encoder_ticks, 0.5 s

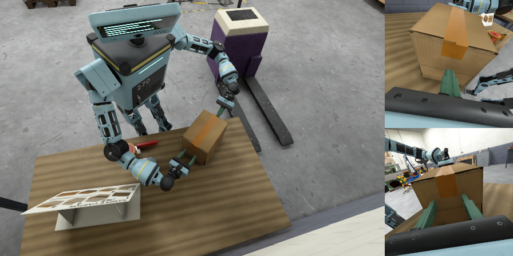R joints 53 28 -38 59 129 -81 -98, 515 -138 135, -8 99 -9, 100 9 1, 59. L joints 69 54 -73 89 129 -51 -81, 486 187 135, 6 -85 -52, -100 -7 0, 0. Torso joints 484. Base. Camera 761 -508 1115, -30 45 -84, 78 62 5
2653,2368,1614,2718,3512,1124,927,59,2833,2667,1222,3062,3519,1469,1127,0,484,0,0,2048

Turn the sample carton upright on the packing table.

2661,2330,1604,2691,3493,1133,916,59,2829,2636,1213,3066,3491,1506,1158,0,484,0,0,2048
